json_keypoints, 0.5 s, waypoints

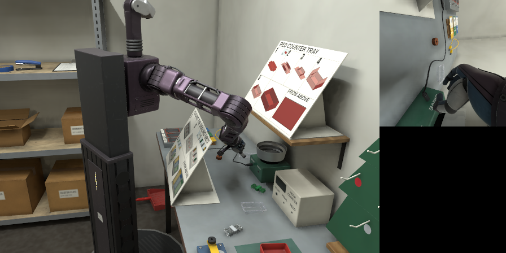R 424 -289 85, 54 -39 -75, 53 85 -6, 12, tips 14 22 91, 14 57 92, 6 37 62, -8 34 55, -18 32 50. Base. Camera -599 -1088 705, 61 71 -35, 76 -65 1
{"arm": {"points": [360.2, -242.8, 174.7, 415.9, -303.2, 85.8, 433.0, -275.7, 83.7], "thumb": [13.9, 21.8, 90.6], "index": [14.2, 57.2, 91.7], "middle": [5.6, 36.6, 62.1], "ring": [-8.0, 33.7, 55.4], "little": [-18.3, 32.4, 49.8]}, "base": [0.0, 0.0, 0.000]}

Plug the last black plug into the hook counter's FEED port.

{"arm": {"points": [360.8, -241.7, 175.4, 416.4, -302.4, 86.6, 433.9, -274.4, 84.4], "thumb": [13.7, 20.9, 90.5], "index": [14.4, 57.4, 92.3], "middle": [5.6, 36.0, 61.5], "ring": [-8.1, 33.5, 54.9], "little": [-18.2, 32.3, 49.8]}, "base": [53.4, 75.3, 0.048]}
